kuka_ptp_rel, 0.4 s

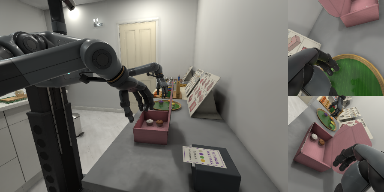R joints 13 65 -9 124 86 -64 -38, 517 -218 196, 23 4 -97, 28 95 10, 62, tips 16 7 124, 27 86 125, 6 86 125, -16 86 121. L joints 10 55 -1 98 75 -80 -37, 531 407 101, -9 10 -99, -66 74 13, 57, tips 17 -10 124, 27 -83 125, 6 -83 125, -13 -40 67. Torso joints 738. Base. Camera 638 -622 362, -23 94 -25, 97 23 -2

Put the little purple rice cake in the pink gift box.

R: PTP_REL {A1 -0.12, A2 0.02, A3 0.12, A4 -0.02, A5 0.10, A6 0.01, A7 -0.12}
R: GRIP(62.3)
L: PTP_REL {A1 1.02, A2 0.47, A3 0.91, A4 -9.10, A5 2.05, A6 0.53, A7 -8.58}
L: GRIP(57.2)
